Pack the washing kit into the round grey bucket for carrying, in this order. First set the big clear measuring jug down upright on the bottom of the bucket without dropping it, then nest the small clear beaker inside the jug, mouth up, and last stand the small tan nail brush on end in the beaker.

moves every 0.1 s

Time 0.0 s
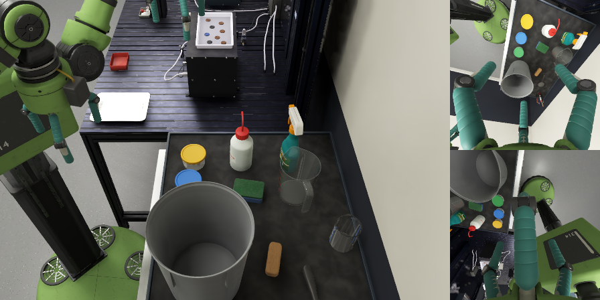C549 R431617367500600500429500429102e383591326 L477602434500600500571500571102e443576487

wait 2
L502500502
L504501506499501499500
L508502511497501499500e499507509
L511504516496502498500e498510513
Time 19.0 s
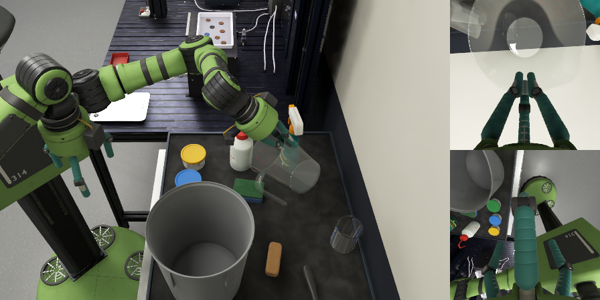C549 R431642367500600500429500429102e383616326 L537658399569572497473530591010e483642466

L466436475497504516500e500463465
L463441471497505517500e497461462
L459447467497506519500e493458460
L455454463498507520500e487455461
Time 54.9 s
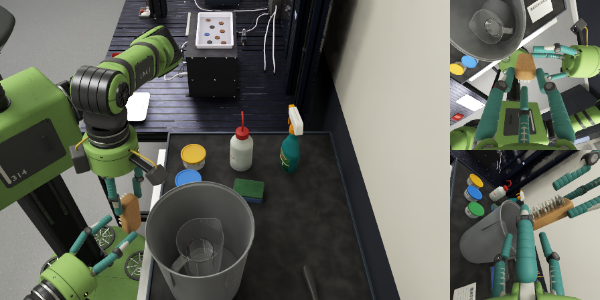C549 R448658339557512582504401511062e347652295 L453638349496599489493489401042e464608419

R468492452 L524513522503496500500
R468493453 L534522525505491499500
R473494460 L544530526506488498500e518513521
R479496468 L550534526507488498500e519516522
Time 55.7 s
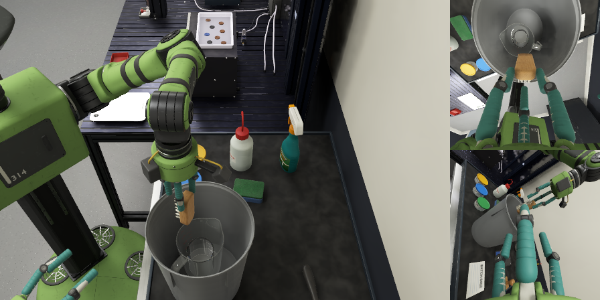C549 R436655321557512582504401511062e336650294 L477656363499600498509498400042e475617431

L519564510
L513567508501498499500
L507564505e513526509
L504558503e510522505
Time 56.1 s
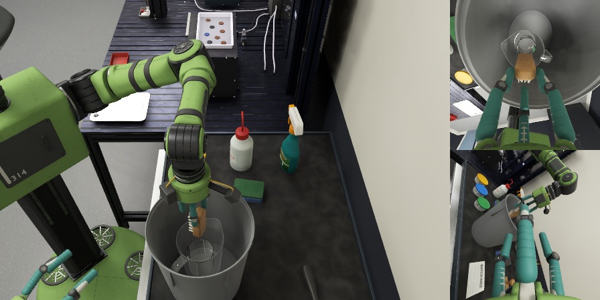C549 R436655321557512582504401511062e336650294 L482679365500600500512500401042e481626435

L501541501
L500524500
hold
hold
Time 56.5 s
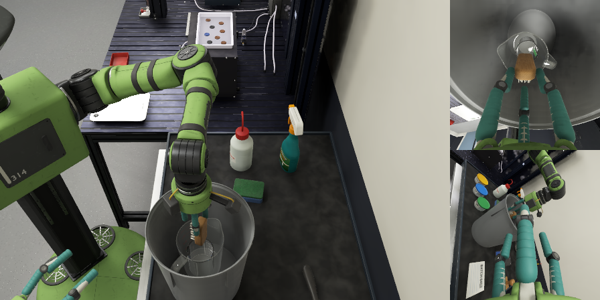C549 R436655321557512582504401511062e336650294 L483687366500600500512500401042e482630436

hold
hold
L502514496
L503529492
L503544491
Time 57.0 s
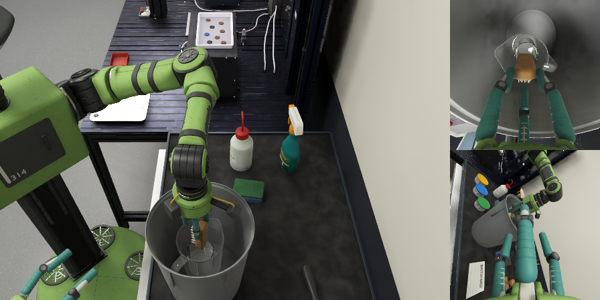C549 R436655321557512582504401511062e336650294 L483692364500600500512500401042e483632435

L502551494
L501549497e504519494
L500544500e503516496
L500535500
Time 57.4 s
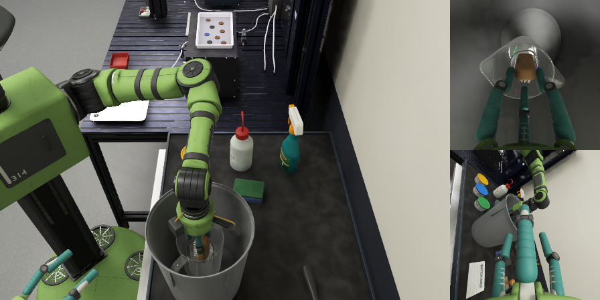C549 R436655321557512582504401511062e336651294 L484705363500600500512500401042e484638432

L500529500
L500523500
L500519501500499500500
L500513501
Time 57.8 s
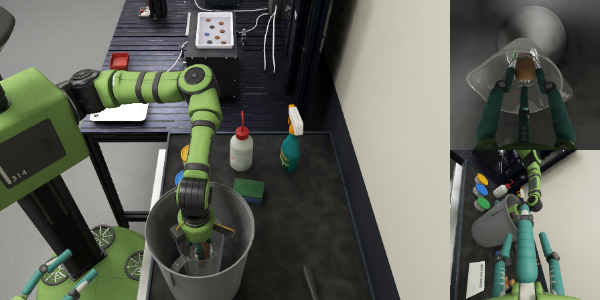C549 R436655321557512582504401511062e336651294 L484714363500600500512500401042e485642432

hold
L500503501500500500500
hold
hold
L500500500
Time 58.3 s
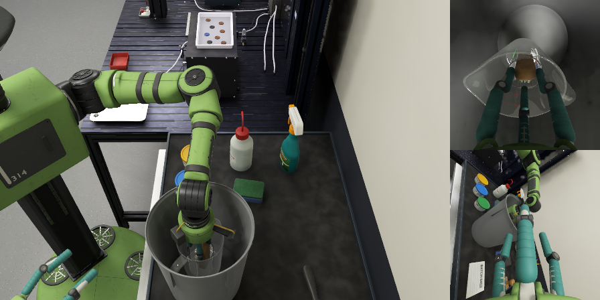C549 R436655321557512582504401511062e336651294 L484716364500600500513500401042e485643432

hold
hold
L500499500500500500515
L500500500500500500507
hold
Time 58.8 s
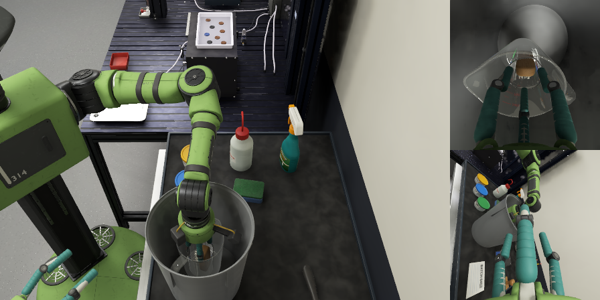C549 R436655321557512582504401511062e336651294 L484716364500600500513500401049e485643432

L500500500
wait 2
L500497500
L500485499
L500469499
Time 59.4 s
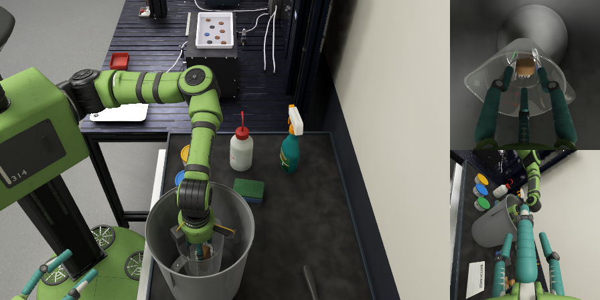C549 R436655321557512582504401511062e336651294 L484715364500600500513500401049e485642432

L499452499e496478503
L499441499e494472504
L501433499500500499500
L503429498499500497533
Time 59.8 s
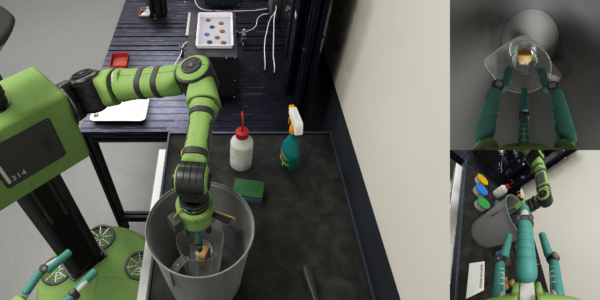C549 R436655321557511582504401511062e336650294 L484698363500600500513500401049e483635433

L507426498498500494500
L511425497497500490500e487466502
L515426496496500486500e485465502
L517430496495500485500e485467501
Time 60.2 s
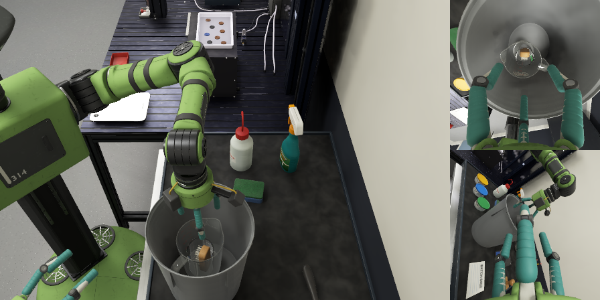C549 R436655321557511582504401511062e336651294 L487675362509600496513495401082e480625434

L514450497496500488500
L509471498
hold
hold
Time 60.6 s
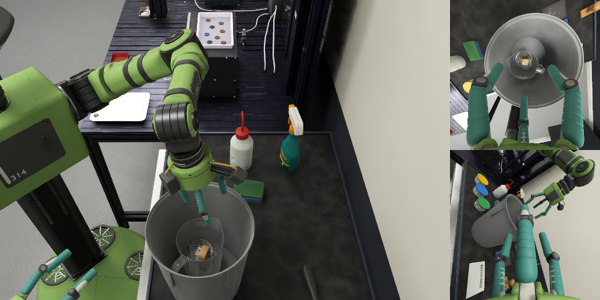C549 R436655321557511582504401511062e336650294 L490663361519598493512490401082e477619434

hold
hold
hold
hold
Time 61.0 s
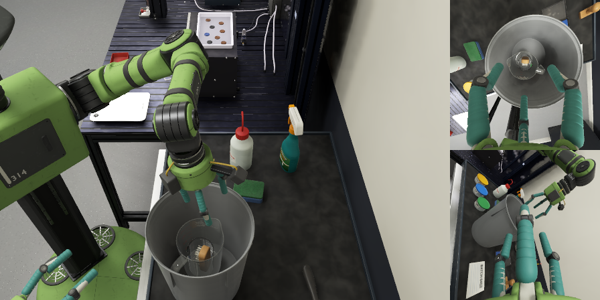C549 R436655321557511582504401511062e336650294 L490662361519598493512490401082e477619434

hold
hold
hold
hold
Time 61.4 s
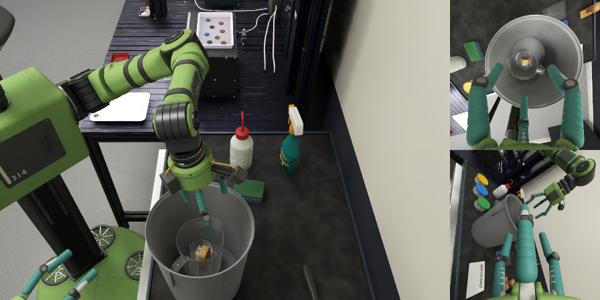C549 R436655321557512582504401511062e336650294 L490662361519598493512490401082e477619434

hold
hold
hold
hold
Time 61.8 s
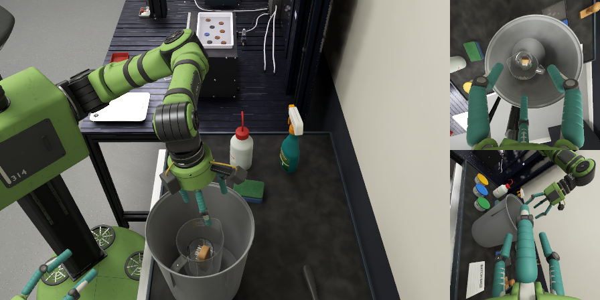C549 R436655321557511582504401511062e336650294 L490662361519598493512490401082e477619434

done
